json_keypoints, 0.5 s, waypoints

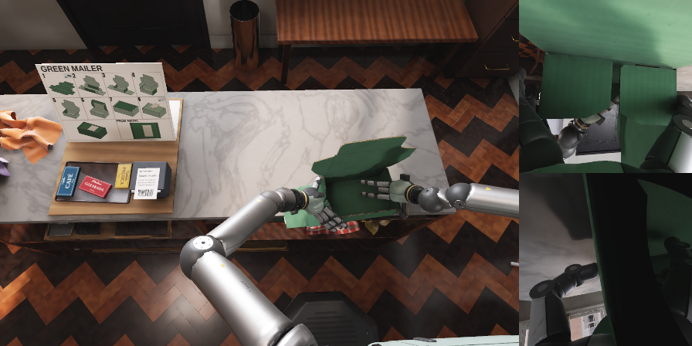R 602 -144 871, 54 23 -81, -18 97 15, 6, tips 0 -16 129, 23 81 143, 0 7 128, -23 86 141. L 538 58 890, 14 -81 -58, 98 18 -1, 126, tips 0 97 129, 23 -98 131, 0 -93 134, -23 -100 132. Base. Camera 200 338 1940, 40 -2 -92, -4 -100 1
{"right": {"points": [537.0, -171.0, 968.3, 604.0, -156.1, 869.0, 599.3, -130.9, 873.0], "thumb": [0.0, -16.5, 128.7], "index": [23.0, 81.0, 143.3], "middle": [0.0, 7.1, 128.3], "ring": [-23.0, 86.0, 141.2]}, "left": {"points": [521.7, 154.3, 959.6, 610.2, 70.6, 889.6, 466.4, 44.7, 891.3], "thumb": [0.0, 97.2, 129.0], "index": [23.0, -98.2, 131.4], "middle": [0.0, -93.2, 134.3], "ring": [-23.0, -99.8, 131.6]}, "base": [0.0, 0.0, 0.000]}

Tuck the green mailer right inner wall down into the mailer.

{"right": {"points": [534.3, -169.3, 960.4, 601.7, -150.0, 862.6, 598.0, -130.7, 865.9], "thumb": [0.0, -10.5, 125.7], "index": [23.0, 77.7, 145.1], "middle": [0.0, 3.9, 126.0], "ring": [-23.0, 77.9, 145.2]}, "left": {"points": [521.4, 153.5, 958.3, 609.7, 68.9, 889.1, 465.7, 44.4, 889.5], "thumb": [0.0, 93.6, 131.7], "index": [23.0, -98.3, 131.3], "middle": [0.0, -93.8, 134.3], "ring": [-23.0, -100.9, 128.4]}}
